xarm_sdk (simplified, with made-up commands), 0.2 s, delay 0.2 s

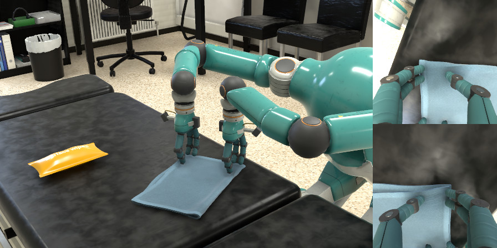R 493 -307 22, 0 0 -100, -89 -46 0, 40, tips 0 -29 145, 12 28 146, -12 28 146. L 421 -173 21, 0 0 -100, 90 44 0, 40, tips 0 29 145, 12 -28 146, -12 -28 146. Camera 1220 749 693, -52 -75 -40, -81 58 -4
right.set_servo_cartesian([493.4, -307.4, 21.6, -179.9, 0.0, -62.8])
right.set_gripper_position(268)
right.move_thumb(0.0, -29.0, 145.4)
right.move_index(11.5, 28.0, 146.4)
right.move_middle(-11.5, 27.7, 146.5)
left.set_servo_cartesian([420.6, -172.9, 21.3, -179.7, 0.1, 116.3])
left.set_gripper_position(268)
left.move_thumb(0.0, 28.9, 145.5)
left.move_index(11.5, -27.8, 146.2)
left.move_middle(-11.5, -27.9, 146.4)

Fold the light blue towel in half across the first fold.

right.set_servo_cartesian([493.4, -307.2, 18.0, -179.9, 0.0, -62.8])
right.set_gripper_position(242)
right.move_thumb(0.0, -25.0, 145.3)
right.move_index(11.5, 23.9, 146.3)
right.move_middle(-11.5, 24.7, 146.3)
left.set_servo_cartesian([420.3, -172.1, 17.6, -180.0, 0.2, 116.3])
left.set_gripper_position(243)
left.move_thumb(0.0, 25.1, 145.5)
left.move_index(11.5, -24.3, 147.3)
left.move_middle(-11.5, -23.3, 146.5)
